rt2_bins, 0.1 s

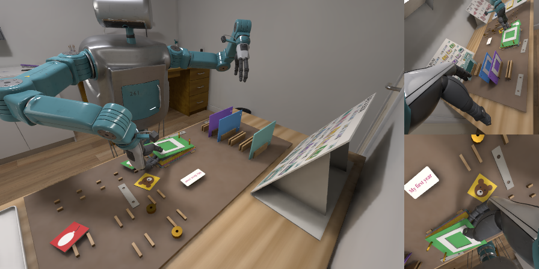R 544 -170 851, -24 88 -42, -4 -44 -90, 12, tips 15 33 124, 22 61 125, 4 60 125. L 495 327 1030, 0 0 -100, -76 65 0, 96, tips 15 12 123, 21 -106 124, 4 -106 125. Base. Camera 986 -427 1230, -59 62 -52, 71 70 4

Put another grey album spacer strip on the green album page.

0 127 123 128 126 129 128 224 128 128 128 128 128 128 128 128 128 128 128 128 128 128 128 0 128 128 128 128 128 128 128 128 128 128 128 128
